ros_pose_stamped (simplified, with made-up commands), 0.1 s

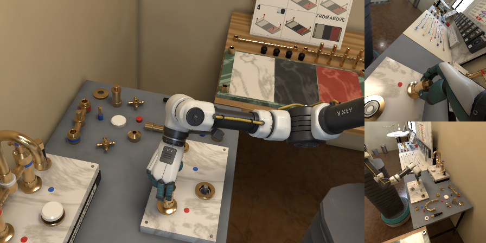R 416 -314 101, 0 0 -100, 41 91 0, 21, tips 15 27 124, 24 63 126, 6 64 125, -10 43 56, -22 41 51. Base. Camera 504 299 938, -12 -72 -69, -99 9 8
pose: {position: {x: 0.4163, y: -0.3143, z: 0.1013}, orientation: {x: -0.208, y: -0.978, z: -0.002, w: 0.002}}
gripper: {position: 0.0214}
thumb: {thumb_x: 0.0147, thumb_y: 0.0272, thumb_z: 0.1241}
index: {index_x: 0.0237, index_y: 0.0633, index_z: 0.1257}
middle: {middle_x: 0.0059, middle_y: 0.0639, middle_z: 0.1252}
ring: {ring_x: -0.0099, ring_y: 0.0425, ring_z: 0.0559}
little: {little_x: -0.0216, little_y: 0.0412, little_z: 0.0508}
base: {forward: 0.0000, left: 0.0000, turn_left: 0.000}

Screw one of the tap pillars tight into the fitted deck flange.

pose: {position: {x: 0.4155, y: -0.3144, z: 0.0999}, orientation: {x: -0.371, y: -0.929, z: -0.002, w: 0.002}}
gripper: {position: 0.0066}
thumb: {thumb_x: 0.0190, thumb_y: 0.0559, thumb_z: 0.1142}
index: {index_x: 0.0213, index_y: 0.0473, index_z: 0.1206}
middle: {middle_x: 0.0055, middle_y: 0.0500, middle_z: 0.1193}
ring: {ring_x: -0.0108, ring_y: 0.0432, ring_z: 0.0552}
little: {little_x: -0.0215, little_y: 0.0419, little_z: 0.0510}
base: {forward: 0.0001, left: 0.0000, turn_left: 0.000}
